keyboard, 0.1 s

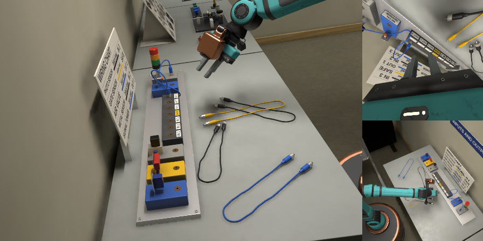R 9 490 1150, -69 72 -8, 60 50 -63, 27. Camera 627, -7 50 86, 99 14 0

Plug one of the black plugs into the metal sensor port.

> d4 s2 i3 q3 l1
